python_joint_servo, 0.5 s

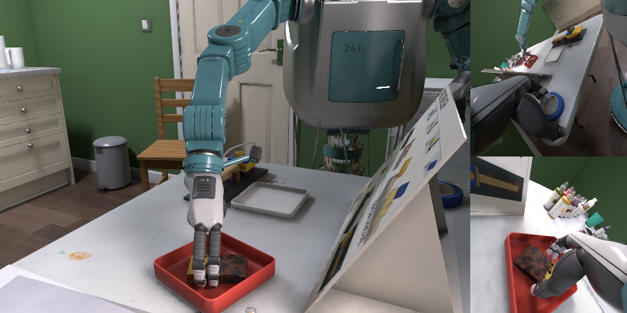R joints 71 33 -84 28 87 -29 0, 667 -431 764, 0 0 -100, 99 -10 0, 70, tips 15 4 124, 22 89 125, 4 89 125. L joints 8 29 -15 141 49 -93 -18, 322 140 878, 0 0 -100, -45 89 0, 64, tips 15 -7 124, 21 -87 125, 4 -87 125. Torso joints 291. Base. Camera 1181 -417 1098, -95 5 -30, 6 100 -2
right.servo_j([1.246, 0.575, -1.469, 0.484, 1.523, -0.506, 0.004])
right.gripper.move(0.070)
right.move_thumb(0.015, 0.004, 0.124)
right.move_index(0.022, 0.089, 0.125)
right.move_middle(0.004, 0.089, 0.125)
left.servo_j([0.142, 0.505, -0.258, 2.467, 0.861, -1.615, -0.308])
left.gripper.move(0.064)
left.move_thumb(0.015, -0.007, 0.124)
left.move_index(0.021, -0.087, 0.125)
left.move_middle(0.004, -0.087, 0.125)
torso.move(0.291)
base.move(0.000, 0.000, 0.000)

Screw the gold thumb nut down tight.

right.servo_j([1.390, 0.757, -1.645, 0.835, 1.386, -0.565, 0.326])
right.gripper.move(0.077)
right.move_thumb(0.015, -0.001, 0.124)
right.move_index(0.022, 0.094, 0.125)
right.move_middle(0.004, 0.094, 0.125)
left.servo_j([0.140, 0.505, -0.259, 2.465, 0.860, -1.612, -0.309])
left.gripper.move(0.096)
left.move_thumb(0.015, 0.012, 0.123)
left.move_index(0.021, -0.105, 0.124)
left.move_middle(0.004, -0.106, 0.125)
